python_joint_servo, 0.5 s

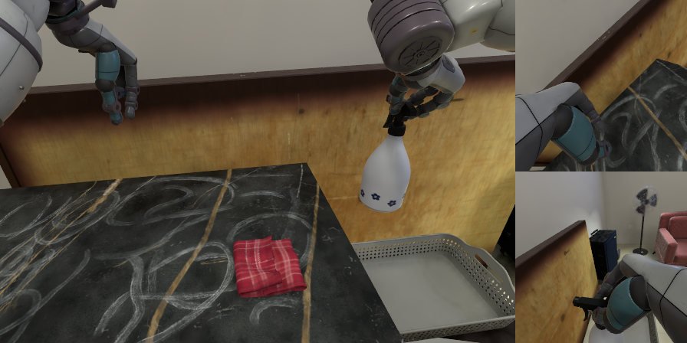R joints 157 35 -113 123 -109 108 3, 718 -159 1018, 62 0 -79, 0 -100 0, 9, tips 22 43 153, 31 72 155, 7 72 154. L joints 102 55 -34 97 70 -99 14, 778 389 1026, -13 3 -99, -96 25 14, 11, tips 21 -36 153, 23 -80 155, 8 -55 93. Torso joints 289. Camera 159 196 1228, 86 -9 -50, -12 -99 -3
right.servo_j([2.739, 0.606, -1.981, 2.146, -1.897, 1.877, 0.056])
right.gripper.move(0.009)
right.move_thumb(0.022, 0.043, 0.153)
right.move_index(0.031, 0.072, 0.155)
right.move_middle(0.007, 0.072, 0.154)
left.servo_j([1.779, 0.951, -0.595, 1.692, 1.221, -1.721, 0.245])
left.gripper.move(0.011)
left.move_thumb(0.021, -0.036, 0.153)
left.move_index(0.023, -0.080, 0.155)
left.move_middle(0.008, -0.055, 0.093)
torso.move(0.289)

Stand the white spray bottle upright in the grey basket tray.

right.servo_j([2.714, 0.843, -2.128, 2.346, -2.140, 1.778, -0.001])
right.gripper.move(0.000)
right.move_thumb(0.029, 0.079, 0.137)
right.move_index(0.029, 0.044, 0.141)
right.move_middle(0.007, 0.061, 0.149)
left.servo_j([1.779, 0.952, -0.595, 1.692, 1.221, -1.722, 0.245])
left.move_thumb(0.021, -0.036, 0.154)
left.move_index(0.023, -0.081, 0.155)
